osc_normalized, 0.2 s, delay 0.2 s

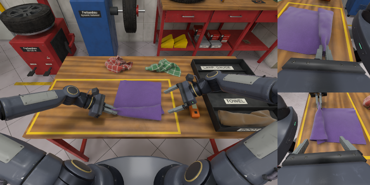R 413 -149 76, -4 79 -62, 100 4 0, 108. L 382 125 27, 0 -79 -62, -100 0 0, 9. Base. Head 0 52. Camera 47 0 616, 61 0 -79, 0 -100 0

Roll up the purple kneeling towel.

[-0.057, 0.090, -0.054, 0.000, 0.001, -0.060, -0.97, 0.000, 0.000, 0.000, 0.000, 0.000, 0.000, 0.92, 0.000, 0.000, 0.000, 0.000, 0.000]
